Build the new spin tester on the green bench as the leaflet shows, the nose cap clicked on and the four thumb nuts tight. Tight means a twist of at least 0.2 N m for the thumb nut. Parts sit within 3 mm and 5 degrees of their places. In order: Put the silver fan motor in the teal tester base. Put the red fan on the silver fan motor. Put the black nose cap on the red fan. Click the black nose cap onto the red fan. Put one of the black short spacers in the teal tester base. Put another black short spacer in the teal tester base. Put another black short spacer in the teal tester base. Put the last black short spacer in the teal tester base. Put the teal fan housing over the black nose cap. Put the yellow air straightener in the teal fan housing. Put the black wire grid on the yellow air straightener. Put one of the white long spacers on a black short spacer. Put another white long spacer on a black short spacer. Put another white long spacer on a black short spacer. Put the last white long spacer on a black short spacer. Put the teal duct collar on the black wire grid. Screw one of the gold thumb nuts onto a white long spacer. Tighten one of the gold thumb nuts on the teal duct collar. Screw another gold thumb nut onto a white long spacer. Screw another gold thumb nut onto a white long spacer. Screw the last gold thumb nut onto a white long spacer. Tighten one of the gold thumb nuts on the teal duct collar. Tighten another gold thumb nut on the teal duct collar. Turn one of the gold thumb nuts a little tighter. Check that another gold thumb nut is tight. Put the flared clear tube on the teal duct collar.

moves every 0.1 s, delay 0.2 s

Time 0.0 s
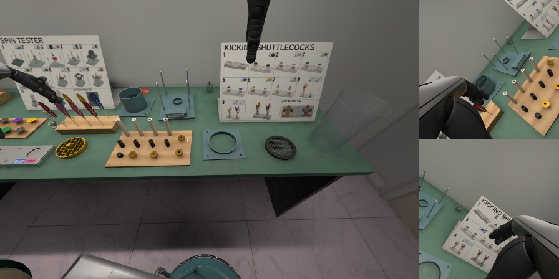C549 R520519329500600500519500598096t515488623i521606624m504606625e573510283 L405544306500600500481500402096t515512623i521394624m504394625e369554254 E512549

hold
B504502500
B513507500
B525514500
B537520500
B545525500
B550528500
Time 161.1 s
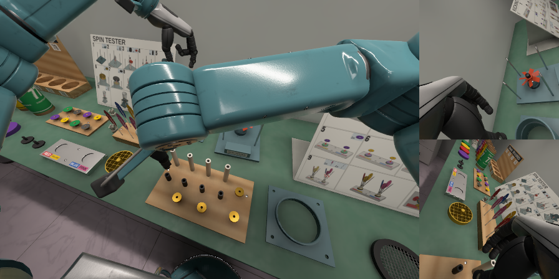C549 R471570296500600500437500578030t515525624i521569625m504570625e560517287 L478540361500600501410500457022t515479625i515427626m507456574e411520305 E512549

R495529503
R497523502
R498517501e499517502 L500500500
R499509501
hold
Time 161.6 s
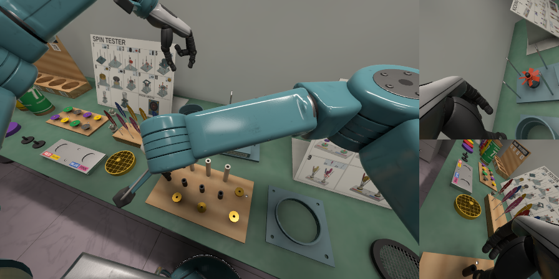C549 R468584297500600500437500577030t515525624i521569625m504570625e556527289 L478540361499600500410500457022t515479625i515427626m507456574e411520305 E512549

hold
hold
hold
R501506500e501508500
R501511500500499500500
R501513500e501517501
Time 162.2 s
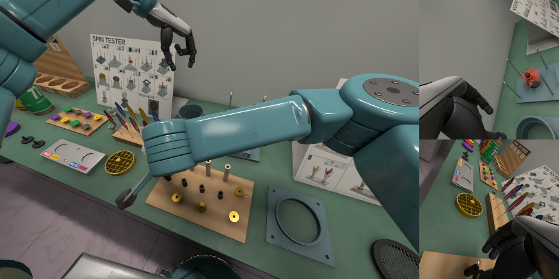C549 R467585297500600500437500578030t515525624i521569625m504570625e555530289 L478540361499600500410500457022t515479625i515427626m507456574e411520305 E512549

R500512500e501519501
R500510500
R500508500e501514499
R500508500
R500508500e500514499
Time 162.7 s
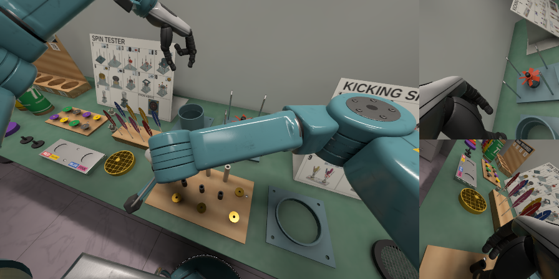C550 R468590297500600500436500577030t515525624i521569625m504570625e556538289 L478540360499600500410500457022t515479625i515427626m507456574e411519304 E512549

hold
hold
R500500500
hold
hold
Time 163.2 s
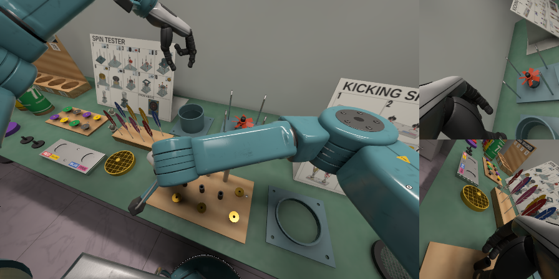C549 R468594297500600500436500577030t515525624i521569625m504570625e556543289 L478540361499600500410500457022t515479625i515427626m507456574e411520305 E512549

Rt500505500i500497501m500495500
hold
Ri500496500m500494500
Rt500504500i500493500m500494500
Rm500494500
Rt500503500i500494500m500494500
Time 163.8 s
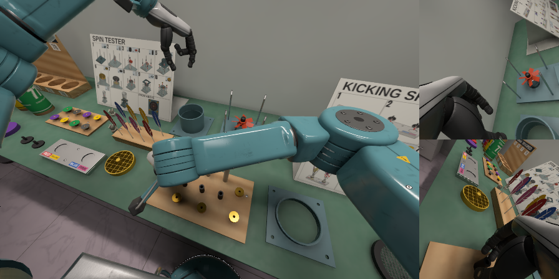C549 R468594297500600500436500577021t515529624i521566626m504565626e556543289 L478540361499600500410500457022t515479625i515427626m507456574e411520305 E512549

Rt500504500i500493499m500494499
Rt500504500i500493499m500494499
Rt500502500i500494500m500497500
Rt500502499i499499499m500499499
Rt500507498i499498499m501498499
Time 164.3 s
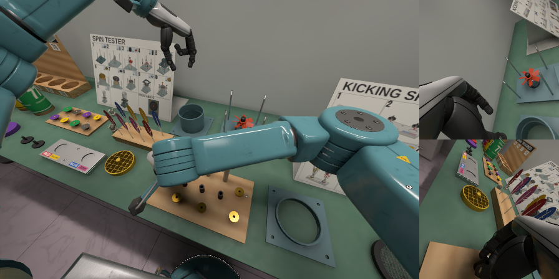C549 R468594297500600500436500577008t515533625i522556625m504556625e556543289 L478540361499600500410500457022t515479625i515427626m507456574e411520305 E512549

Rt501509497i499497498m501498498
Rt501508498
Rt500507498i500495498m500496499
hold
hold
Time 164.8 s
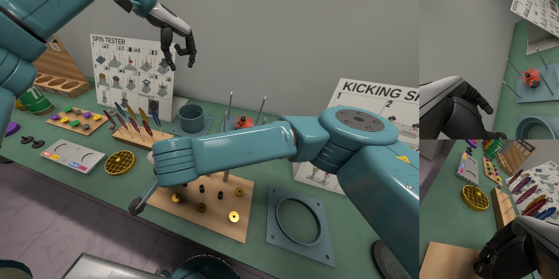C549 R468594297500600500436500577007t516535624i521556625m504556625e556543289 L478540361499600500410500457022t515479625i515427626m507456574e411520305 E512549

R500494500
R500489500
R500486499
R500485499
R500480500
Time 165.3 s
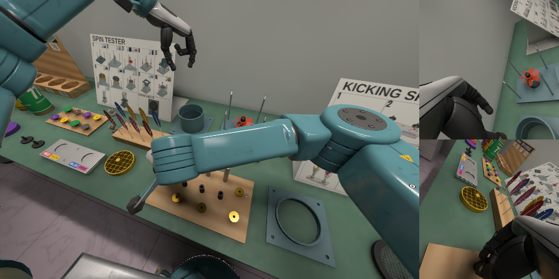C549 R468592297500600500436500577006t516535624i521556625m504556626e556542289 L478540361499600500410500457022t515479625i515427626m507456574e411520305 E512549

R499474501
R500468501e500470500
R501464502e502456498
R506464506500501500500e507453495
R513468512e514458493
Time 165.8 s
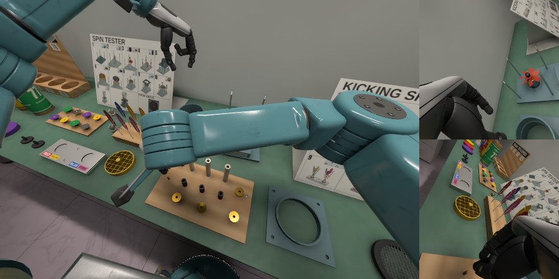C549 R468580297500600500436500577006t516535624i521556625m504556626e556534289 L478540361499600500410500457022t515479625i515427626m507456574e411520305 E512549

R523474521500502500500
R531477529500503500500
R536479533500504500500
R538480534500504500500e531494494
R537481535500504500500
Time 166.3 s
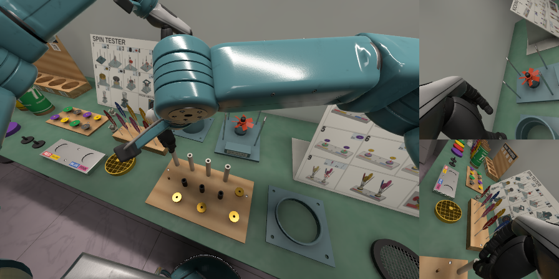C549 R476564305500600500438500579006t516535624i521556625m504555626e565517287 L478540361500600500410500457022t515479625i515427626m507456574e411520305 E512549

R535482537500504500500
R533484537500504500500
R532487537500503499500
R529490537500503499500e509499496
R526493537500504500500
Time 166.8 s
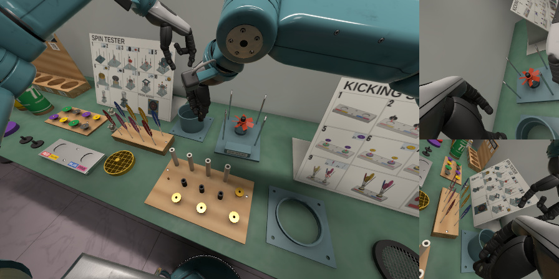C549 R495553324500600500444500583006t516535624i521556625m504555626e579515284 L478539360500600501410500457022t515479625i515427626m507456574e411519304 E512549

R523495537500504500500
R522497539500504500500
R521498540501504500500
R519499539501504500500
R518499538501503500500
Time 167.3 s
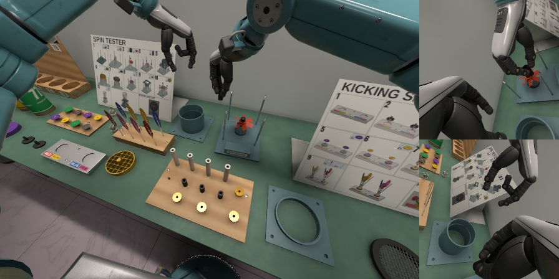C549 R509551345500600499450501586006t516535624i521556625m504555626e580518284 L478541361499600500410500457022t515479625i515427626m507456574e411520305 E512549

R516500536501503500500
R513502528501503499500
R509503520m500496498
R505505512501501500500
R502508506
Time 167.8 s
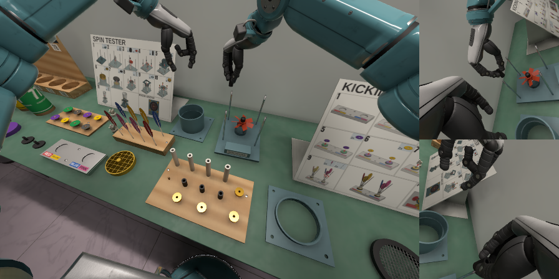C549 R518551364500600499455501589006t516535624i521556625m504555626e571520286 L478541361499600500410500457022t515479625i515427626m507456574e411520305 E512549

R501511502
R501511500e504502500
R500507500
R500502500
hold
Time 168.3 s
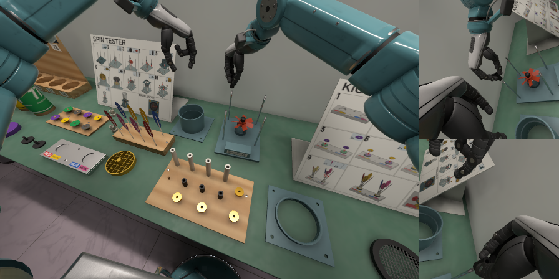C549 R519555367500600500455500590006t516535624i521556625m504555625e570522287 L478541361499600500410500457022t515479625i515427626m507456574e411520305 E512549

hold
Rt498506498m501496498
R500500500
R500502499502500499500
R500503499502500498500
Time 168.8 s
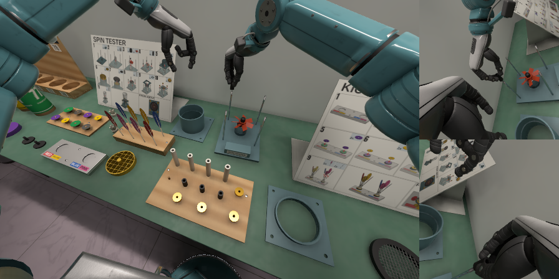C549 R519556367500600500456500590006t515535624i521556625m504555625e570522287 L478541361499600500410500457022t515479625i515427626m507456574e411520305 E512549

R500503500
R500503500501500499500
R500504500
R501504500t500507498i499497499
R500504500
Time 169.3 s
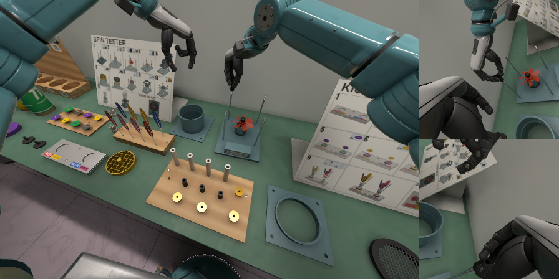C549 R519557367502600503456499590006t515534624i521555625m504555625e571523287 L478541361500600500410500457022t515479625i515427626m507456574e411520305 E512549

R500504500
R500505500
R501505500
R500506500
R500505500
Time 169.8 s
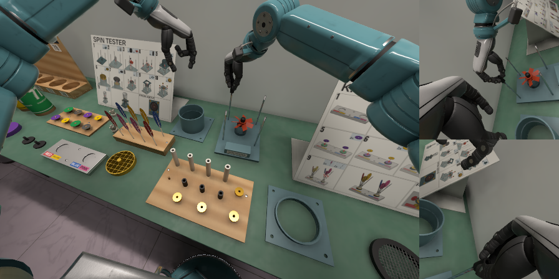C549 R519560367502600503455498590006t515534624i521555625m504555625e572524287 L478541361499600500410500457022t515479625i515427626m507456574e411520305 E512549

hold
hold
hold
R500504500
R499509500
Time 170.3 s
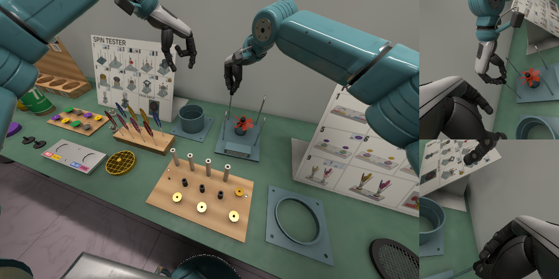C549 R519562367502600503455498590006t515534624i521555625m504555625e572525287 L478541361499600500410500457022t515479625i515427626m507456574e411520305 E512549

R499513500
R500516500
R501519500
R500521500
R500521500
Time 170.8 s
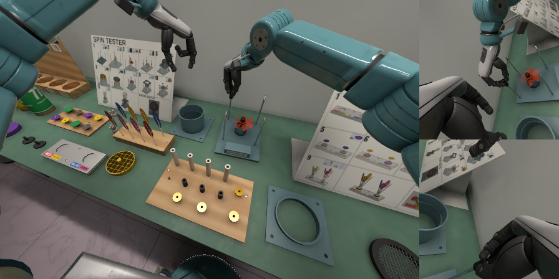C549 R519567367502600503456498590006t515534624i521555625m504555625e573528287 L478541361499600500410500457022t515479625i515427626m507456574e411520305 E512549

R500521500
R500517500e503506501
R500513500
R500506500
hold
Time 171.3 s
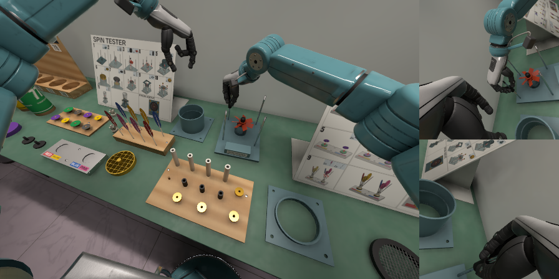C549 R519577367502600503456498590006t515534624i521556625m504555625e574533288 L478541361500600501410500457022t515479625i515427626m507456574e411520305 E512549

R500500500
hold
hold
Rt500504499i500498499m500498499
Rt499500500i500499500m500499500
